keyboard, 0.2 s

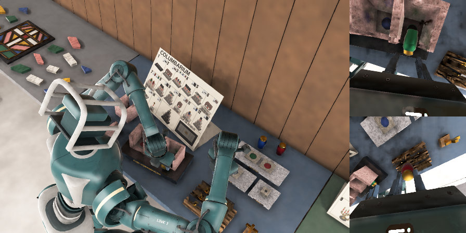R 207 1101 672, 0 100 -1, 55 0 -84, 28. L -1 1218 794, 12 97 20, 86 0 -51, 44. Base. Camera 1308, 3 75 66, 100 -4 0

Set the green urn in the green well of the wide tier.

R> x6 L> f2 i1
